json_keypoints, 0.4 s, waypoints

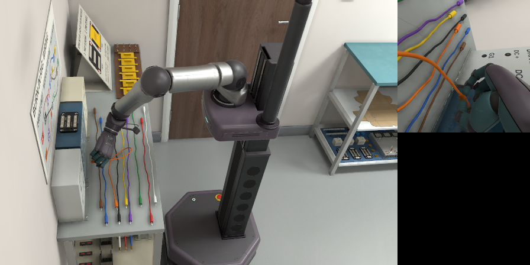R 588 78 57, 59 1 -80, -2 100 0, 1, tips 17 35 106, 20 57 108, 7 45 63, -10 43 56, -22 42 51. Base. Camera 494 1208 1295, -20 -70 -68, -98 17 11
{"arm": {"points": [516.4, 76.2, 153.1, 588.0, 67.1, 56.6, 587.5, 88.3, 56.6], "thumb": [17.4, 34.6, 106.5], "index": [19.6, 57.0, 107.7], "middle": [6.8, 44.6, 62.9], "ring": [-10.5, 42.9, 56.0], "little": [-22.4, 42.1, 51.3]}, "base": [0.0, 0.0, 0.000]}

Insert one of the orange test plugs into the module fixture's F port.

{"arm": {"points": [518.2, 76.5, 151.7, 590.0, 68.2, 55.4, 589.5, 88.5, 55.3], "thumb": [17.9, 39.1, 104.0], "index": [19.6, 52.6, 105.1], "middle": [6.8, 44.6, 62.8], "ring": [-10.2, 42.6, 55.8], "little": [-22.0, 42.1, 51.4]}}
